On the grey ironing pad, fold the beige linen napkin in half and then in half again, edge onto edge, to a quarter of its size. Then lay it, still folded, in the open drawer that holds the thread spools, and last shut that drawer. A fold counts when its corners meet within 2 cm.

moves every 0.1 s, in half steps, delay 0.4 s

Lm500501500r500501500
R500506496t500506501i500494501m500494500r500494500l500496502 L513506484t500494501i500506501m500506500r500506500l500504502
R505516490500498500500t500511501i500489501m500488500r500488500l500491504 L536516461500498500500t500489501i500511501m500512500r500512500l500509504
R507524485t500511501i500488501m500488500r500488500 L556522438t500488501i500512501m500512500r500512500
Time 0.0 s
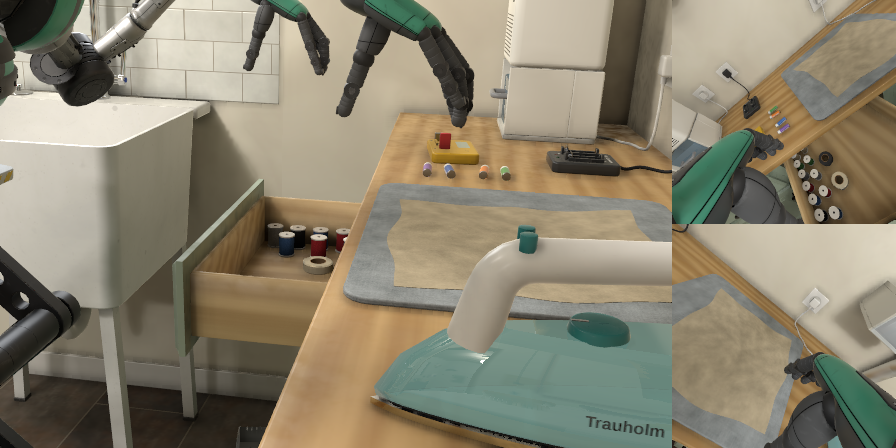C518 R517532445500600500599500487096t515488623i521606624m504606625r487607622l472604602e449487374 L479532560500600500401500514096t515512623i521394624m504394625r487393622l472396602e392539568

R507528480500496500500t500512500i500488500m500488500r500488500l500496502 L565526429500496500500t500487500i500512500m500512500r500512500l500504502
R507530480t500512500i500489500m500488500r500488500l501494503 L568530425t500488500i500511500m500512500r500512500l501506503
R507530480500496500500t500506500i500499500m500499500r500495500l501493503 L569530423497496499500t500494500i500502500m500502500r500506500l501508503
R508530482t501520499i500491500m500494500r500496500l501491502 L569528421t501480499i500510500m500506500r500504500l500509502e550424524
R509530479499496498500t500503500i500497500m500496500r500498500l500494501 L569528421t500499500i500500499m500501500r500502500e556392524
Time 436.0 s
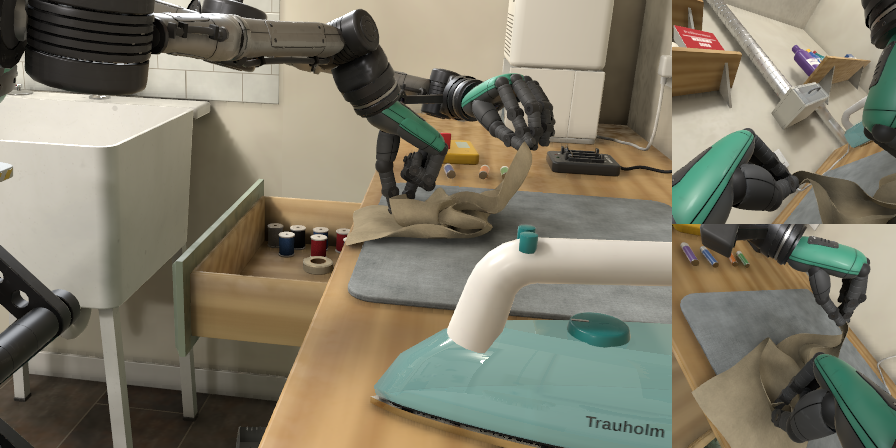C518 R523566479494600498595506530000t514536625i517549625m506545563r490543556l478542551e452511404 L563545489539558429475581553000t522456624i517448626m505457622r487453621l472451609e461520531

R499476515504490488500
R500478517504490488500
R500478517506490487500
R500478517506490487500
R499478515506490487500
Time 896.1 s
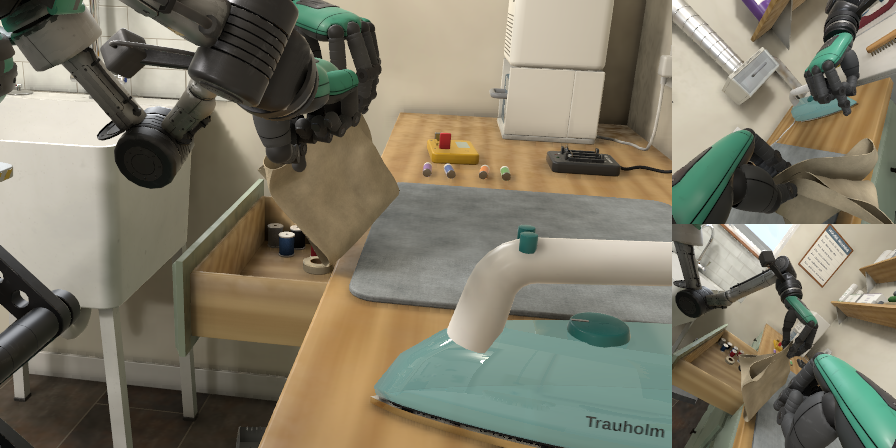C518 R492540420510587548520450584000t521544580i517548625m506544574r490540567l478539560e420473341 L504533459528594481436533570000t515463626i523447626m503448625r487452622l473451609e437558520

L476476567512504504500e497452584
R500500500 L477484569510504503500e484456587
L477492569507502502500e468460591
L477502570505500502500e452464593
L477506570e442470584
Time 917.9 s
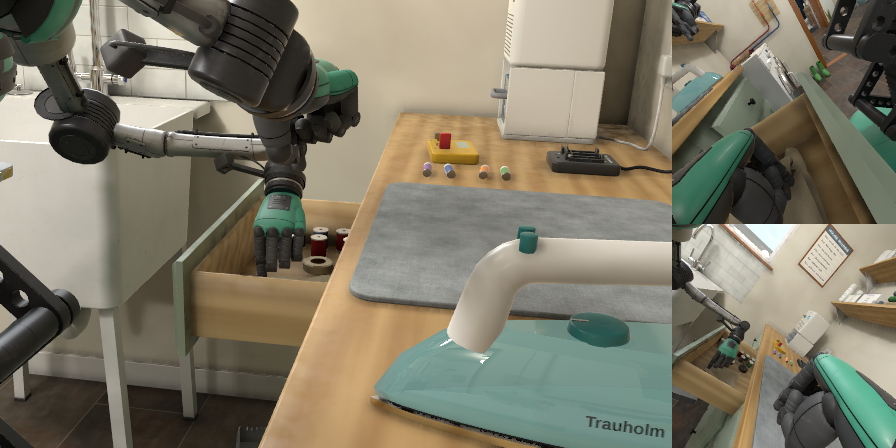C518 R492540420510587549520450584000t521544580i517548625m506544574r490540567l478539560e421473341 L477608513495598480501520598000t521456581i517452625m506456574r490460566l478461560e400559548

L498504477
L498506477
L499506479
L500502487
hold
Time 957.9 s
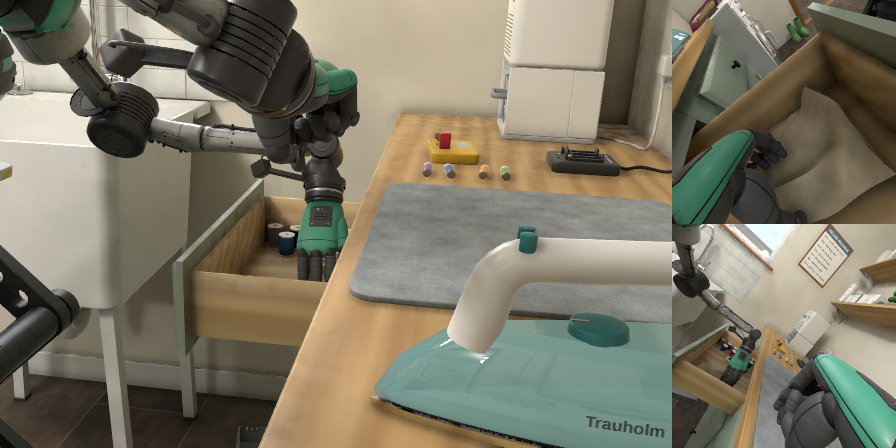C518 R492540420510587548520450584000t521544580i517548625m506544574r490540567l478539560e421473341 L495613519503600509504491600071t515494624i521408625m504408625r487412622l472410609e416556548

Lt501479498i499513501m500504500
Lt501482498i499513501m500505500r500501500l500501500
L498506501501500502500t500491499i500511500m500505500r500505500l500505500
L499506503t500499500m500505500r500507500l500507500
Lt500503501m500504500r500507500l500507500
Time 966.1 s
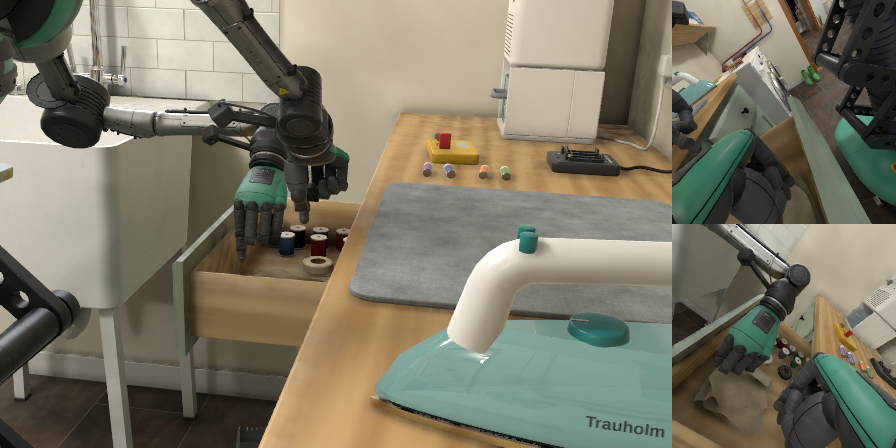C518 R491578497501599514514486598000t521544580i517548625m506544574r490540567l478539560e450485412 L469599518491598484504517599000t521456580i517453624m506457575r490460567l478461559e394554555

L490528474
L492530478
L496528484
L498522490
L500512494
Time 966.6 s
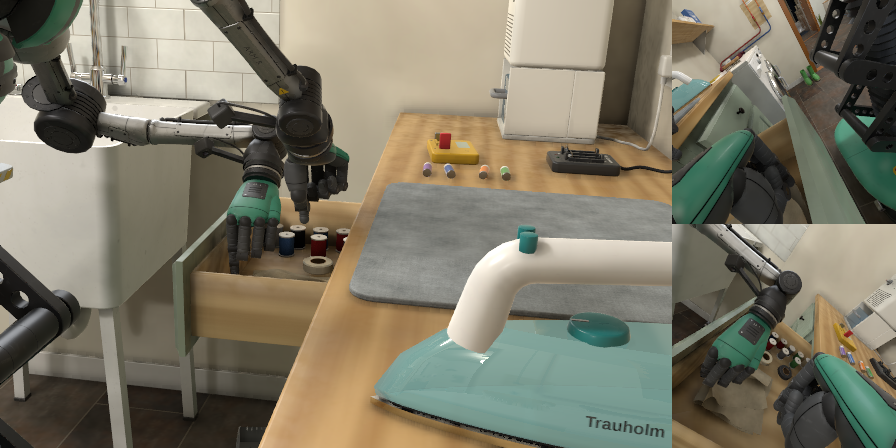C518 R491578497501599514514486598000t521544580i517548625m506544574r490540567l478539560e450485412 L466604513491598484504517599000t521456580i517453624m506457575r490460567l478461559e393556553

L499504498
hold
hold
L504504499
L508508499
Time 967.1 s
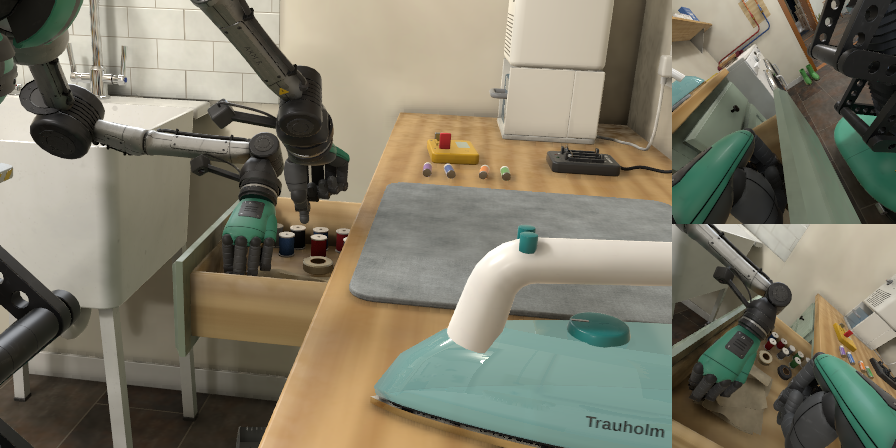C518 R491578497501599514514486598000t521544580i517548625m506544574r490540567l478539560e450485412 L466609510491598484504517599000t521456580i517453624m506457575r490460567l478461559e392558551

L510510498
L510510498
L510510498
L510508498
L510508498
L512506498
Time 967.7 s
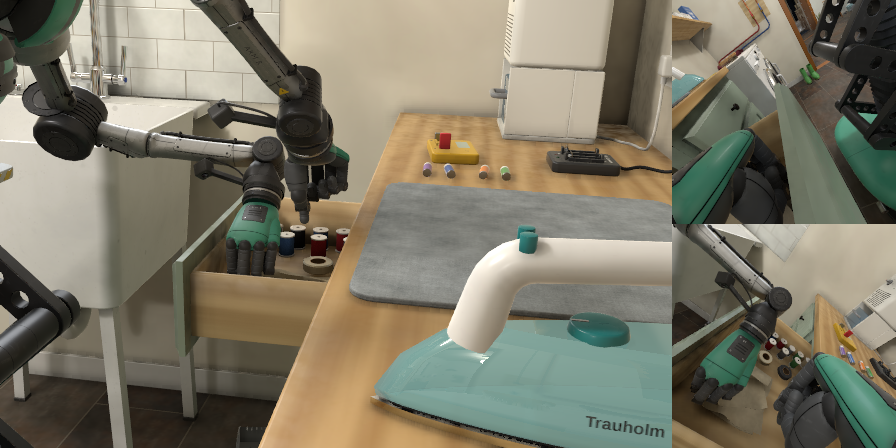C518 R491578497501599514514486598000t521544580i517548625m506544574r490540567l478539560e450485412 L467611509491598484504517599000t521456580i517453624m506457575r490460567l478461559e394558550

L512506498
L512504498
L514504497
L514504497
hold
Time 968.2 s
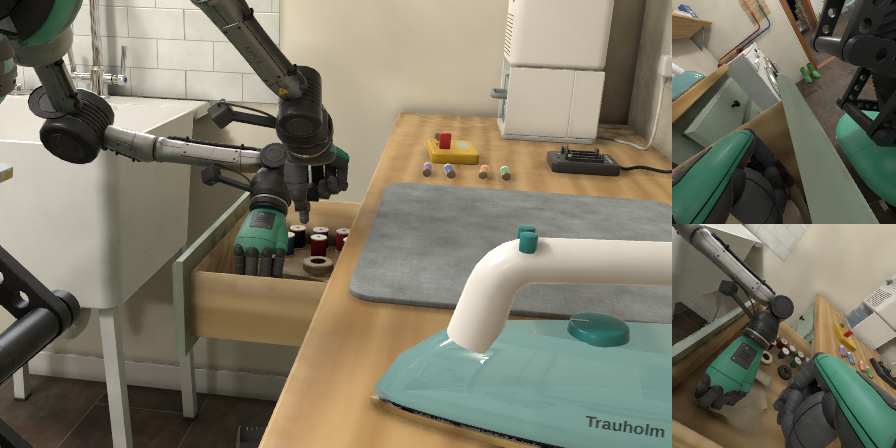C518 R491578497501599514514486598000t521544580i517548625m506544574r490540567l478539560e450485412 L470613509491598484504517599000t521456580i517453624m506457575r490460567l478461559e397559549

hold
hold
hold
hold
L498488501
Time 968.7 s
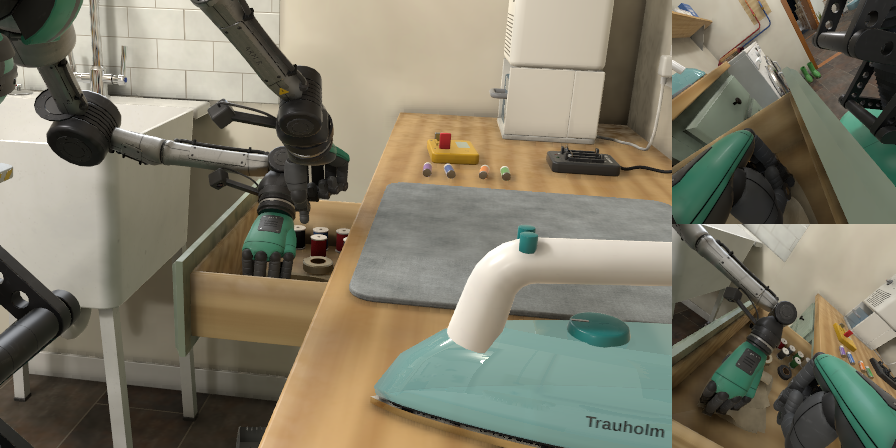C518 R491578497501599514514486598000t521544580i517548625m506544574r490540567l478539560e450485412 L473614508491598484504517599000t521456580i517453624m506457575r490460567l478461559e400560548

L496474501
L494464502500500496500
L491462504502498493500
L483464506501496485500
L479466508502496478500
L479472508502496478500
L486478508504498482500
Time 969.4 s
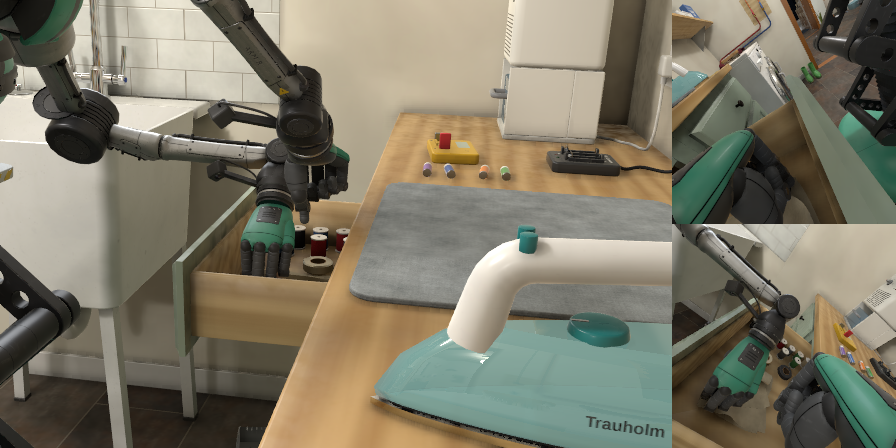C518 R491578497501599514514486598000t521544580i517548625m506544574r490540567l478539560e450485412 L472610509492598484504516599000t521456580i517453624m506457575r490460567l478461559e398559549

L493488505
L498496501500500496500
hold
hold
R500498500 L500498500
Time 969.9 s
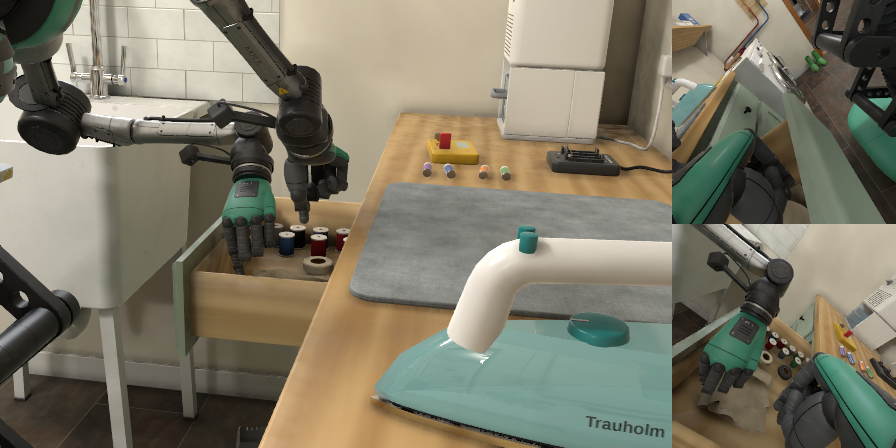C518 R491578497501599514514486598000t521544580i517548625m506544574r490540567l478539560e450485412 L469602510509599486504514599000t521456580i517453624m506457575r490460567l478461559e386556552

hold
R500498500e501500497 L500498500e501506502
R500498500e501500497 L500498500e501512504
Re502502495 L500498500e501520504
Re502500495 Le502522506
Re502502495 Le503528507
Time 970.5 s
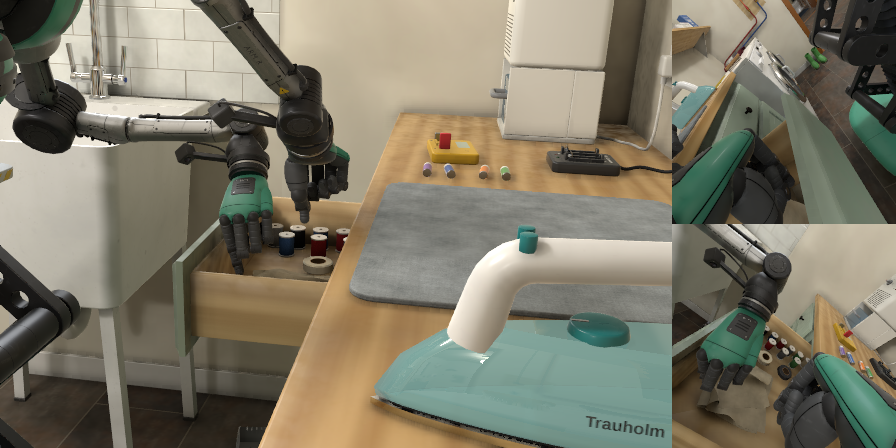C518 R491578497501599514514486598000t521544580i517548625m506544574r490540567l478539560e450485412 L468602510511598486504513599000t521456580i517453624m506457575r490460567l478461559e385556552

R500496500e502502493 Le503532507
R498496501e502504493 Le505534507
Re500504494 L500496500e505534509
Re500506494 Le507538508
R500498500500498500500e498508494 Le509540507
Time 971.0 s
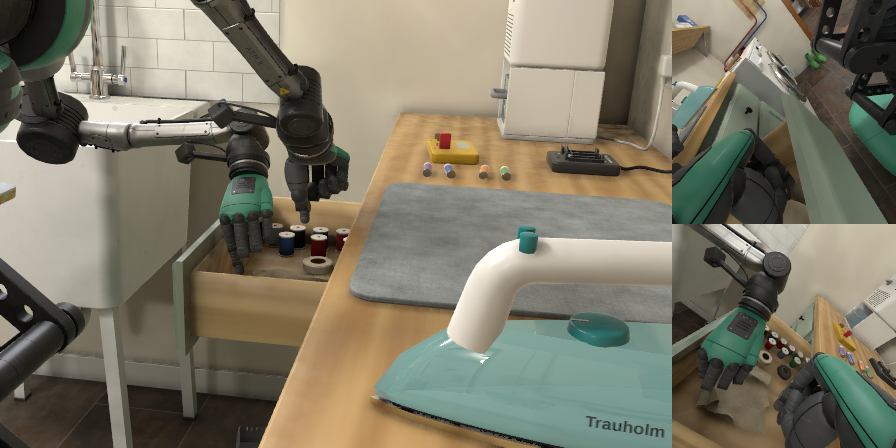C518 R491578497501599514514486598000t521544580i517548625m506544574r490540567l478539560e450486411 L468602510511598486504513599000t521456580i517453624m506457575r490460567l478461559e385561553

Re498508494 Le510540505
Re496510495 L501500502e510538505
Re496510495 Le510534505
R498500501e497510497 L500500500e510530505
R500500500e497508497 L502500499e510526503
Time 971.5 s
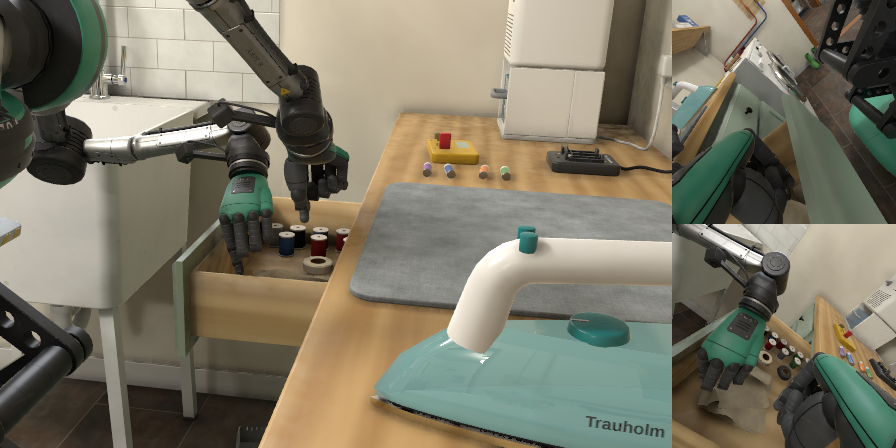C518 R491578497501599514514486598000t521544580i517548625m506544574r490540567l478539560e451488409 L468601510511598487504513599000t521456580i517453624m506457575r490460567l478461559e386570555

Re499508498 Le507520502
R500502500 L500502500
L498502501501500502500
hold
hold
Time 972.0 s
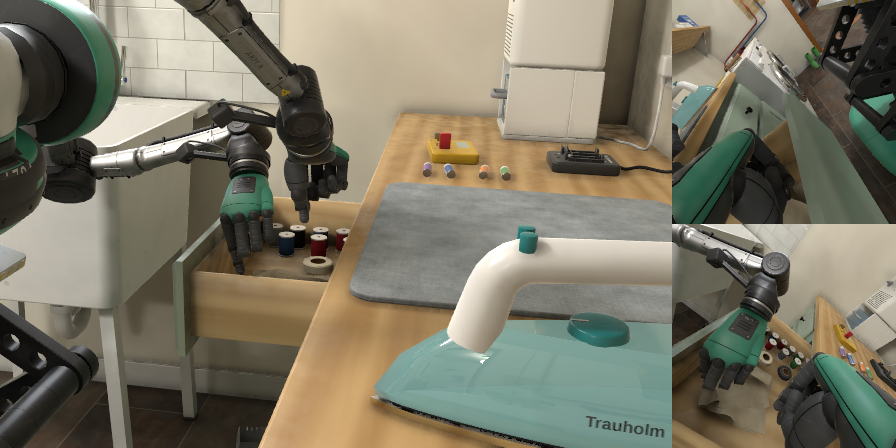C518 R491578497501599514514486598000t521544580i517548625m506544574r490540567l478539560e450490408 L468602511511598486504513599000t521456580i517453624m506457575r490460567l478461559e389579556

L500500500
hold
hold
R501510502499500496500
R504526509496502489500
R506542515495502481500
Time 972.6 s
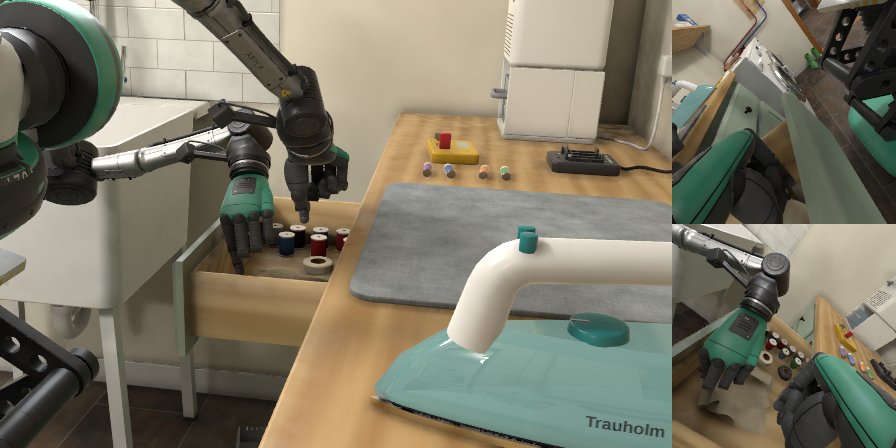C518 R491578497501599514514486598000t521544580i517548625m506544574r490540567l478539560e450491408 L468602511510599487504513599000t521456580i517453624m506457575r490460567l478461559e389580556

R507552519493502477500
R507556519495504474500
R507556519495504474500
R508552516494504479500
R511542511496502484500
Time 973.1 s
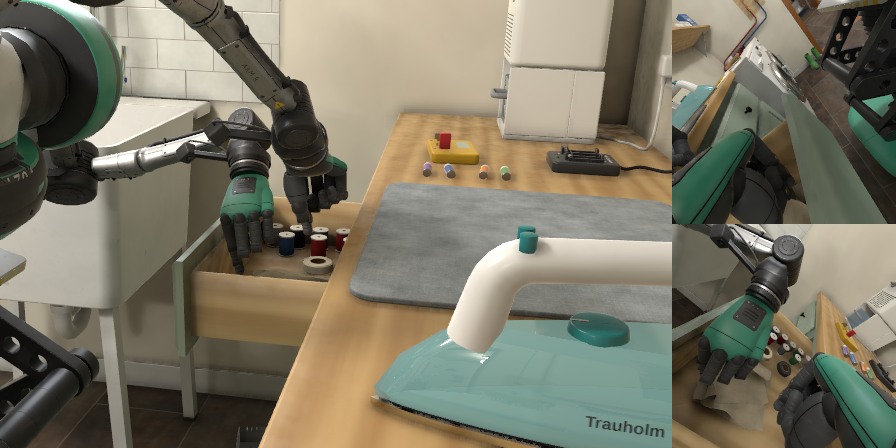C518 R492583499508599511514488598000t521544580i517548625m506544574r490540567l478539560e450492411 L468602511510599487504513599000t521456580i517453624m506457575r490460567l478461559e389580556

R512536508500502487500e511530511
R514538508498504488500e519540499
R518548508498506488500
R524552506496506489500
R525552503496504491500e526564490
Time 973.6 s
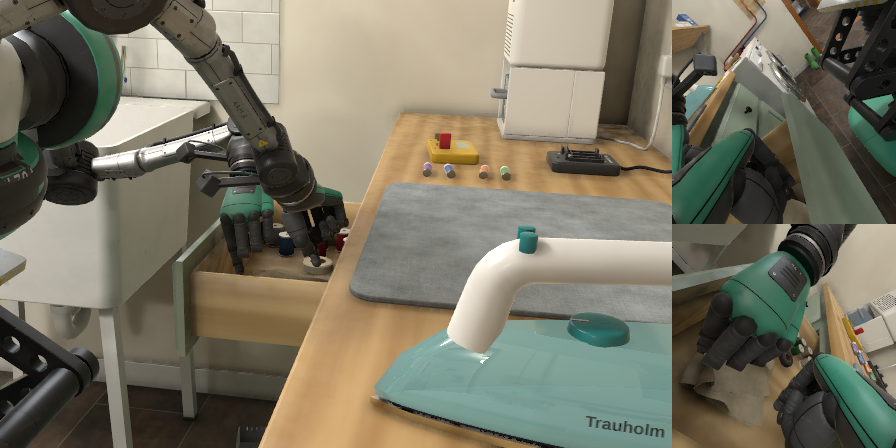C518 R496597503528596506514490599000t521544580i517548625m506544574r490540567l478539560e451498420 L468602511510599487504513599000t521456580i517453624m506457575r490460567l478461559e389580556

R527538505e521556492
R526528501
R519520499
hold
hold
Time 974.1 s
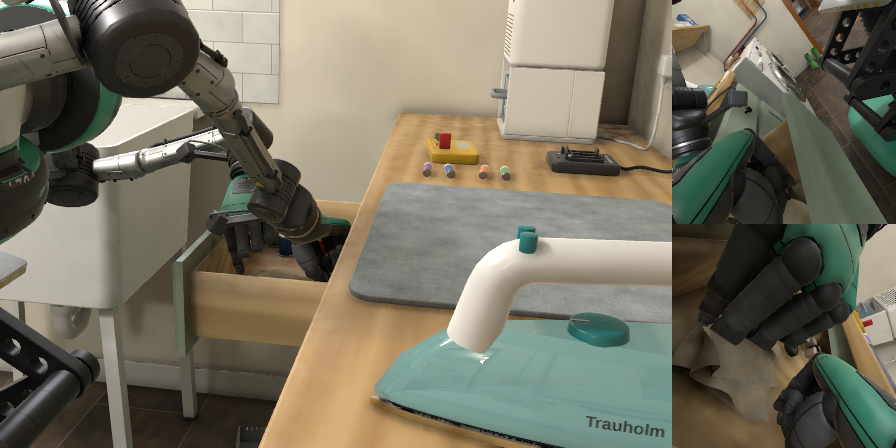C518 R501608505536593503517490598000t521544580i517548625m506544574r490540567l478539560e456511419 L468602511510599487504513599000t521456580i517453624m506457575r490460567l478461559e389581556

hold
hold
hold
hold
R499500503
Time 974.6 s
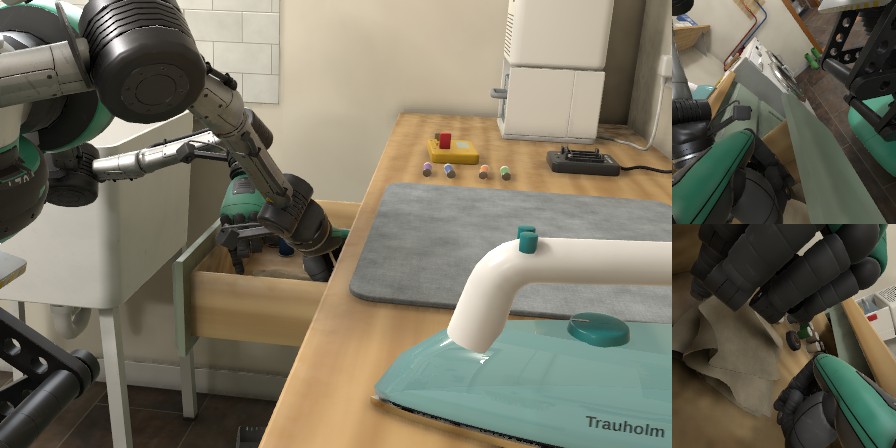C518 R505612505537593503517490598000t521544580i517548625m506544574r490540567l478539560e458517420 L468602511510599487504513599000t521456580i517453624m506457575r490460567l478461559e389581556

hold
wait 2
R506504500e504512494
R510508498e508520493
R510512498500502500500
R506514500
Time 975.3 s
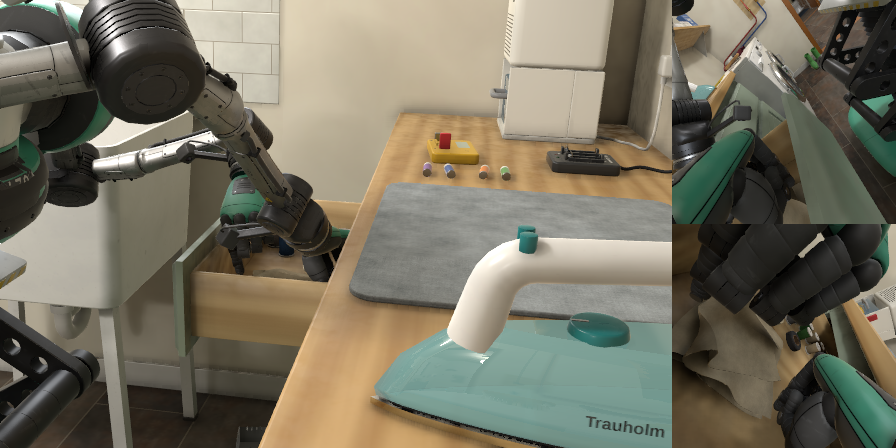C518 R505612505537593503517490598000t521544580i517548625m506544574r490540567l478539560e458517420 L468602511510599487504513599000t521456580i517453624m506457575r490460567l478461559e389581556

R504508500
hold
hold
hold
R500504500
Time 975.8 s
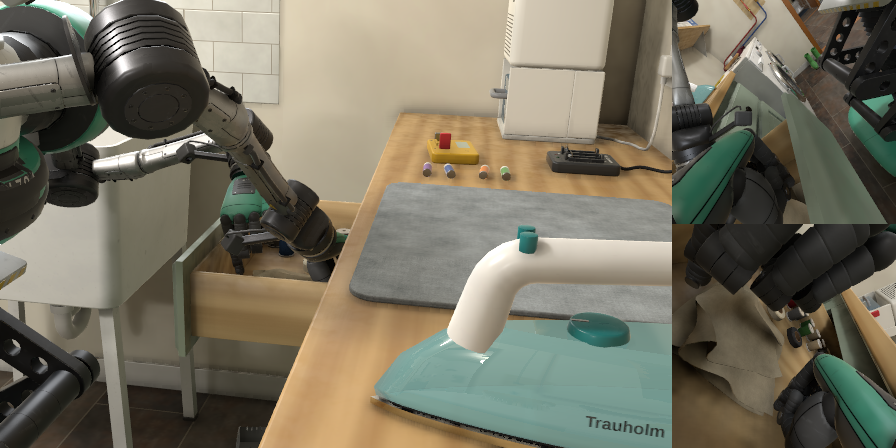C518 R507615505537593503517490598000t521544580i517548625m506544574r490540567l478539560e459521419 L468602511510599487504513599000t521456580i517453624m506457575r490460567l478461559e389581556

R500508500e507518489
Re507516489
R499502498
hold
hold
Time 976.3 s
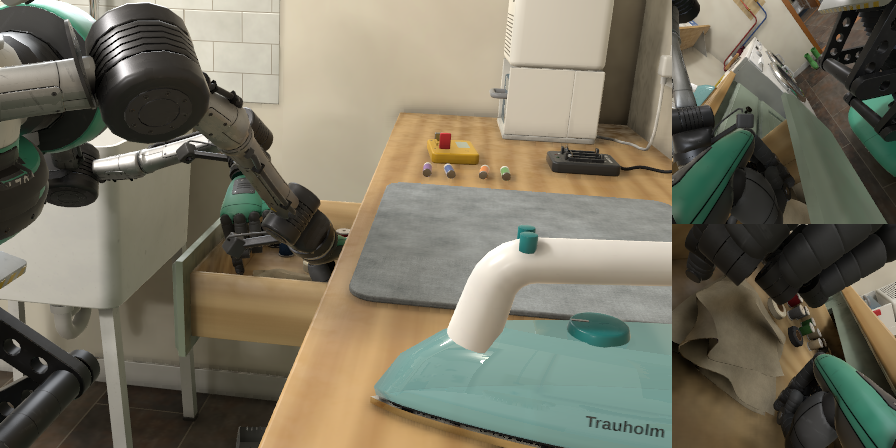C518 R507616505537593503517490598000t521544580i517548625m506544574r490540567l478539560e459521419 L468602511510599487504513599000t521456580i517453624m506457575r490460567l478461559e389581556

hold
R500502500
R500504500
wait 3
Ri500501500
hold
hold
Ri500502501
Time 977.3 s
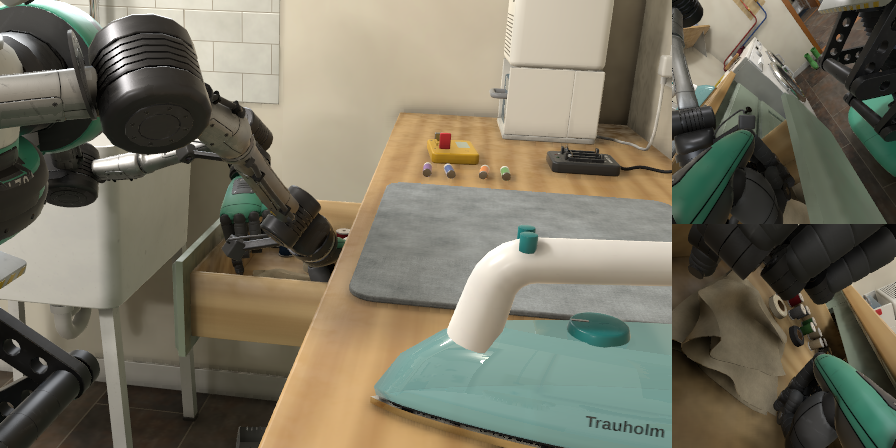C518 R507616505537593503517490598000t521544580i517547624m506544574r490540567l478539560e460524418 L468602511510599487504513599000t521456580i517453624m506457575r490460567l478461559e389581556

hold
hold
hold
hold
hold
Ri499502500
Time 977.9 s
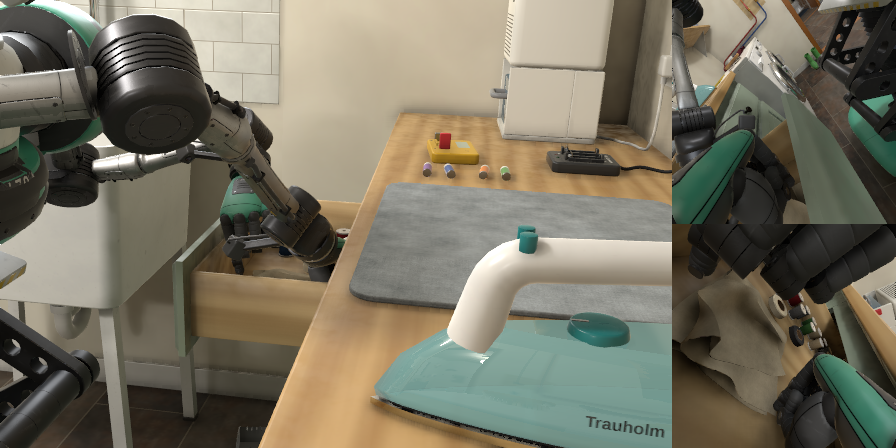C518 R507616505537593503517490598000t521544580i517547624m506544574r490540567l478539560e460524418 L468602511510599487504513599000t521456580i517453624m506457575r490460567l478461559e389581556

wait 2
Ri499503501
Ri499504501 L499502498
L500512494
Ri499503501 L498522490
Ri499504501 L498528490
L499530492
L500528494
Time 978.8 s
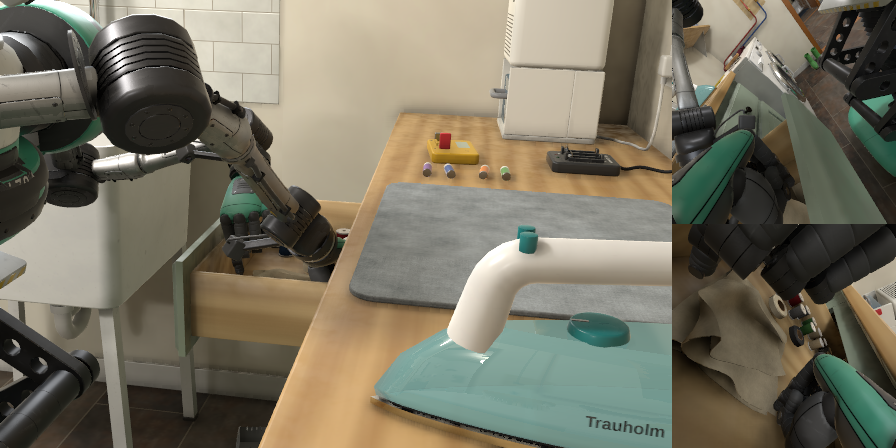C518 R507616505537593503517490598000t521544580i517547624m506544574r490540567l478539560e460524418 L468602511510599487504513599000t521456580i517453624m506457575r490460567l478461559e389581556

Ri499504501 L500524496
Ri499505501 L501514497
hold
hold
Ri499506502
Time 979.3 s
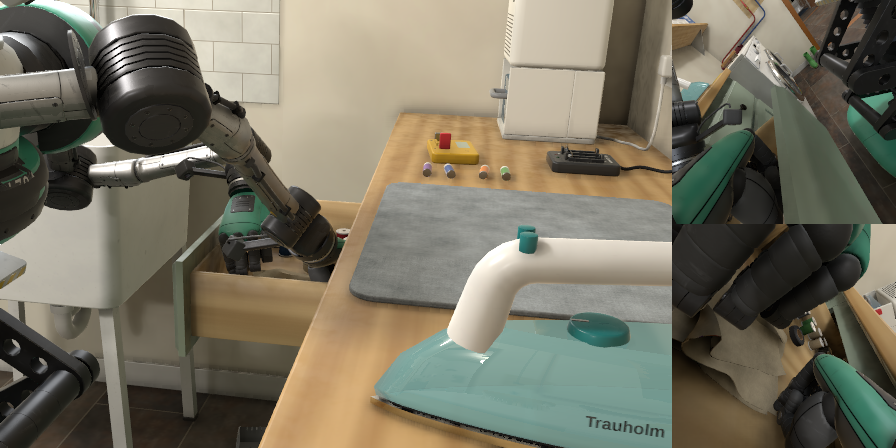C518 R507616505537593503517490598000t521544580i517547624m506544574r490540567l478539560e460524418 L468609508510599487504513599000t521456580i517453624m506457575r490460567l478461559e388582555

hold
Ri499505501 L506502498
L510504498
R500502500 L513506500
L513506500
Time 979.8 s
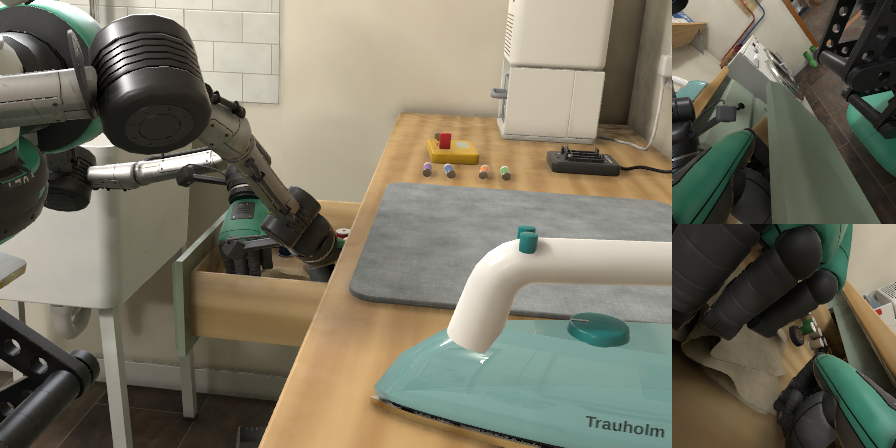C518 R507616505537593503517490598000t521544580i517548625m506544574r490540567l478539560e460524418 L468611508510599487504513599000t521456580i517453624m506457575r490460567l478461559e388582555

R500504500i499502501 L512508498499500498500
L510508498
R500502500 L510506498
Ri500501500 L513504500
L515502499
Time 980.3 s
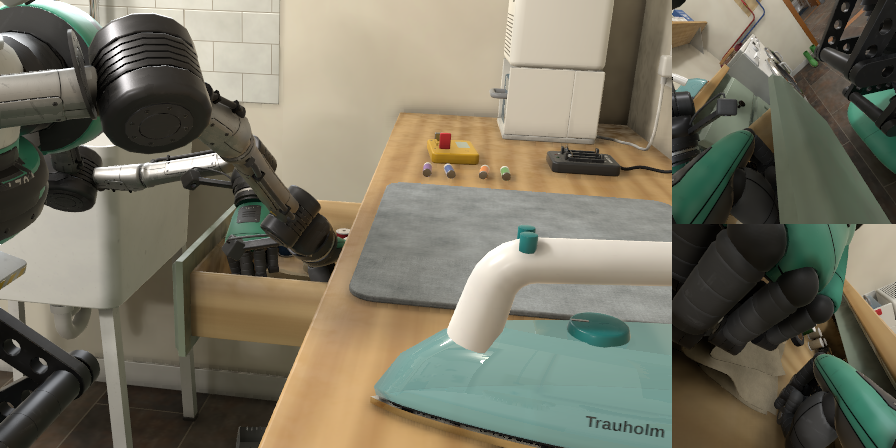C518 R507616505537593503517490598000t521544580i517550625m506544574r490540567l478539560e460524417 L471612508510599487504513599000t521456580i517453624m506457575r490460567l478461559e390582555

R500504500i500499500 L513502500
Ri500501501 L512502498
Ri500499500 L512502498
R500502500i500501500
hold
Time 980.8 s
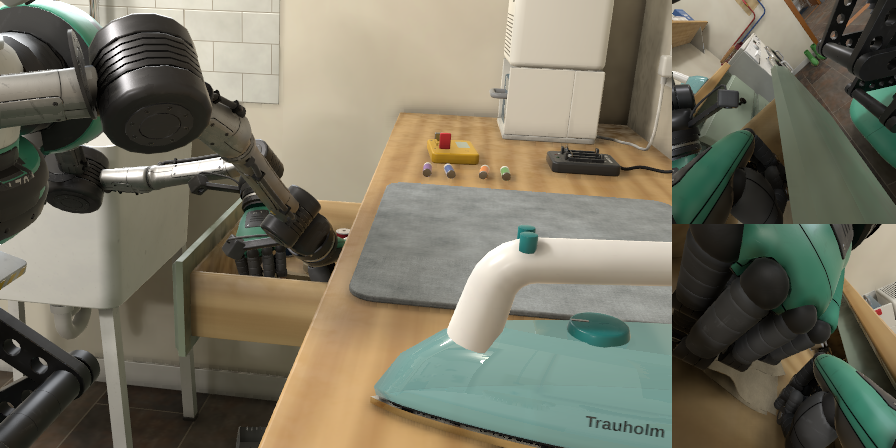C518 R507616505537593503517490598000t521544580i517549625m506544574r490540567l478539560e460524417 L474613507511598486504513599000t521456580i517453624m506457575r490460567l478461559e393583556

R498502501
Ri499503501
hold
R500504500
R500504500 L501492502
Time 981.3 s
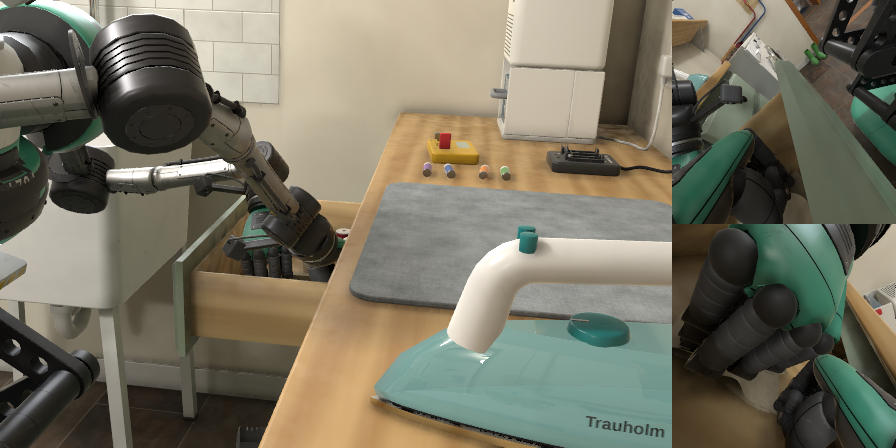C518 R507616505537593503517490598000t521544580i517547624m506544574r490540567l478539560e460524418 L476614507511599487504513599000t521456580i517453624m506457575r490460567l478461559e395583556

L499480503
R500502500 L499466509
L496458518
L497454527
L500456534
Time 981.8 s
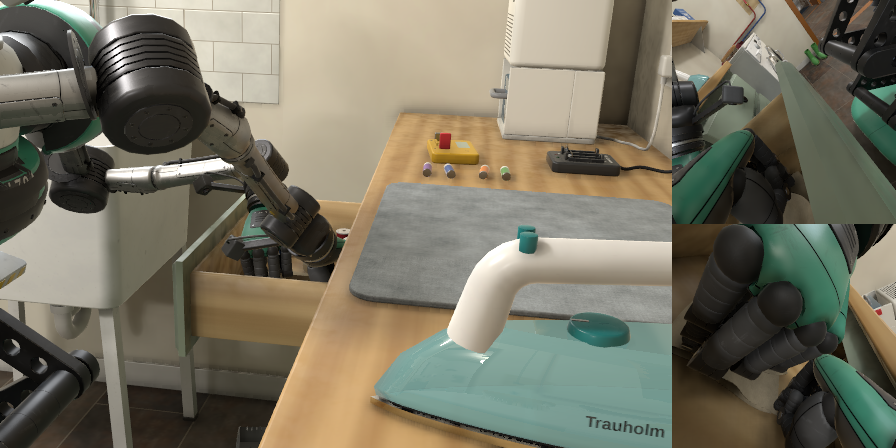C518 R507616505537593503517490598000t521544580i517548625m506544574r490540567l478539560e460524417 L476612507511598487504513599000t521456580i517453624m506457575r490460567l478461559e395583556

L507466540499500503500
L518480547
L525490550499502503500
L529494549499502503500
Ri500502500 L531494548499500503500
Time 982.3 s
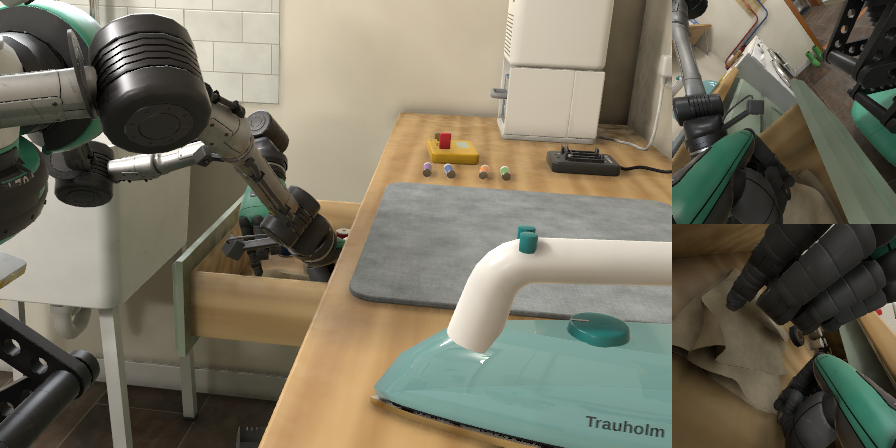C518 R507616505537593503517490598000t521544580i517548625m506544574r490540567l478539560e460524417 L475603512511598486504513599000t521456580i517453624m506457575r490460567l478461559e395581558

L529496549499500503500
L529496549
Ri499503501 L528496547499500503500
Ri499504501 L524496542
L519498533498500501500
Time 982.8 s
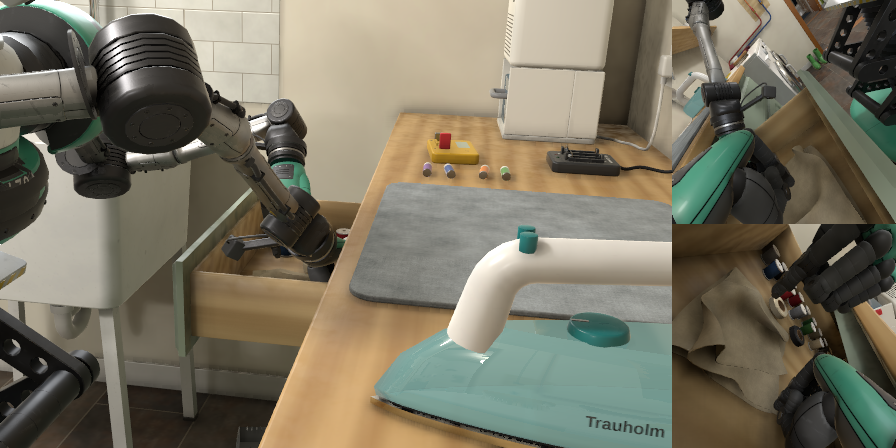C518 R507616505537593503517490598000t521544580i517548624m506544574r490540567l478539560e460524417 L482599526509598485504515599000t521456580i517453624m506457575r490460567l478461559e401578561

R500504500i499503501 L513498523
R500502500i499504501
Ri499504501
Ri499503501
Ri499504501
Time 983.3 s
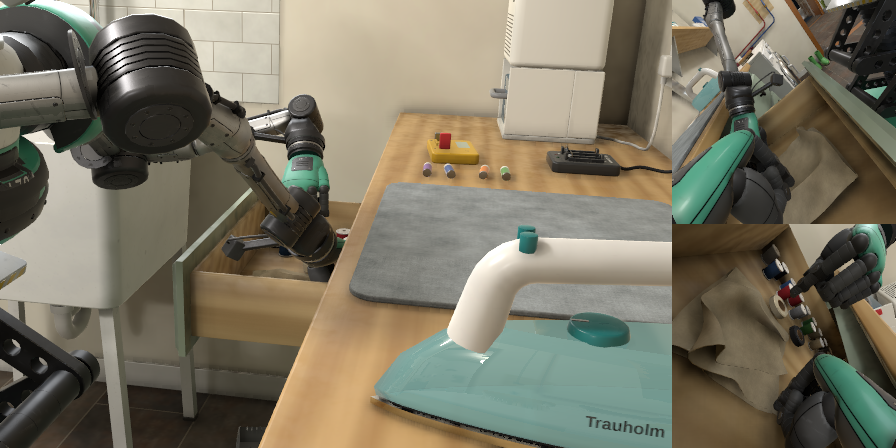C518 R507616505537593503517490598000t521544580i517547624m506544574r490540567l478539560e460524417 L488598537507598483504517598000t521456580i517453624m506457575r490460567l478461559e408574564

R500496500i499503501
R500486500
R496478500i500501500e500486489
R487474500i500499500e506496476
R481480501i500498499e507502474
R479484501e507504478
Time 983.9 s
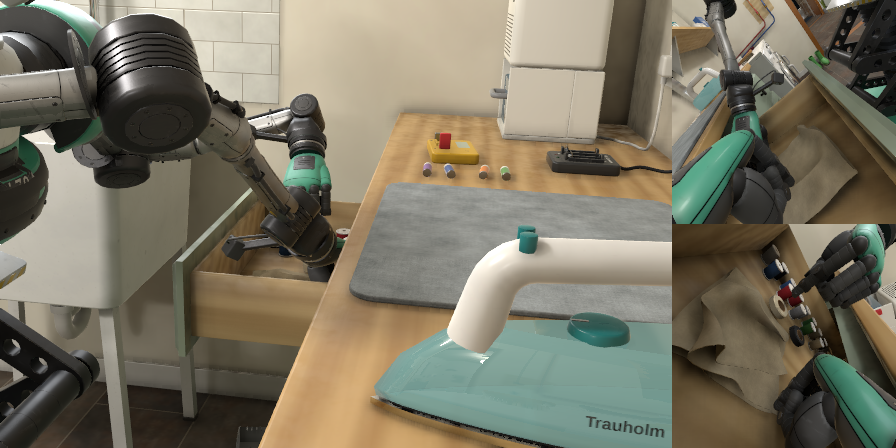C518 R507616505537593503517490598000t521544580i517549625m506544574r490540567l478539560e460523418 L488598537507598483504517598000t521456580i517453624m506457575r490460567l478461559e409574564

R484490502i500499500
R492494501i500498500
Ri500499500
hold
Ri500501500
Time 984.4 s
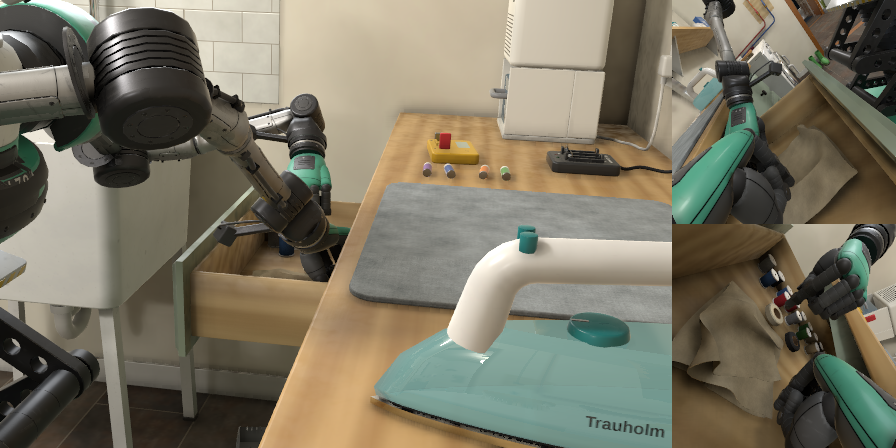C518 R503611506537593503517490598000t521544580i517548624m506544574r490540567l478539560e461522413 L488598537507598483504517598000t521456580i517453624m506457575r490460567l478461559e409574564

R500498504501502502500 L507502502498500501500
R496498512504506505500e502514499 L520508503496498501500
R493496520507508508500e504522499 L529512504493496503500
R491496521508510510500i500502501e504524499 L534514504492494501500
R493496522508510510500e502526499 L534514506492494501500
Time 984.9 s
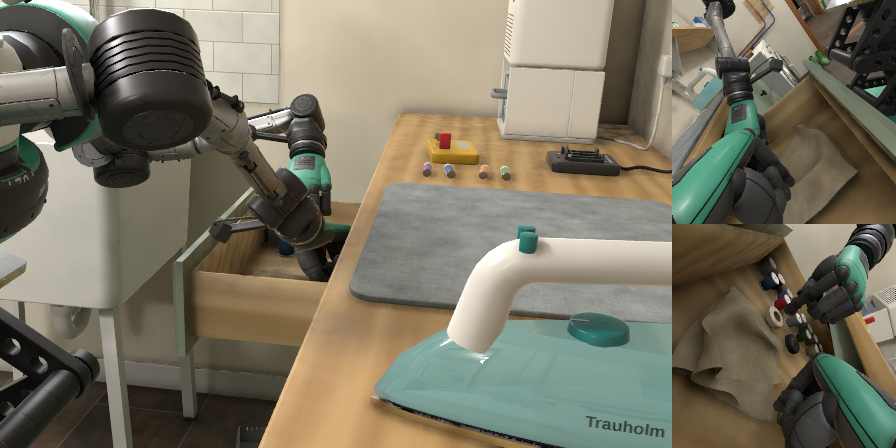C518 R502610506537593503517490598000t521544580i517547624m506544574r490540567l478539560e461522412 L488598537507598483504517598000t521456580i517453624m506457575r490460567l478461559e409574564

R493496522507510508500e502528499 L534514506490494502500
R495498521509510507500e502530499 L529518504492494501500
R497500520510510509500e502532499 L520526503496496500500
R500500517510510509500e502532499 L514532503
R498502518510510509500e500532500 L508534504
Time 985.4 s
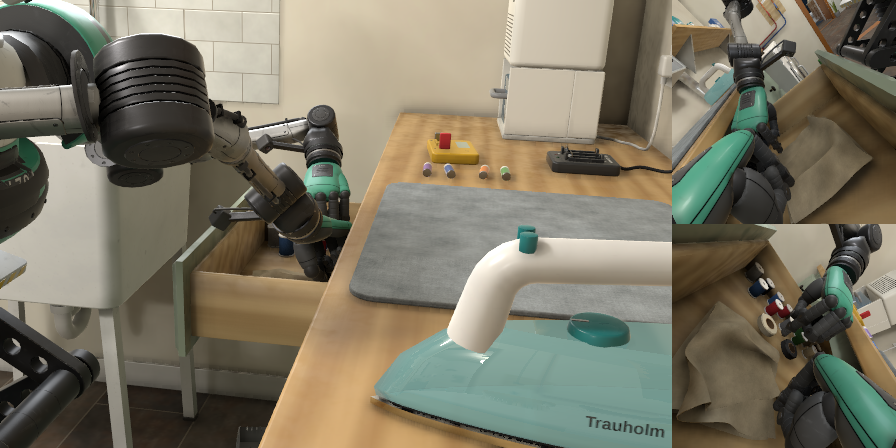C518 R500609511530595506526486596000t521544580i518547624m506544574r490540567l478539560e462527412 L496601539506597476500524597000t521456580i517453624m506457575r490460567l478461559e415573564

R497506516507508508500e498534501 L504532505
R499512513e497532503 L502526506
R499512509503502501500 L501518504
hold
R500500500
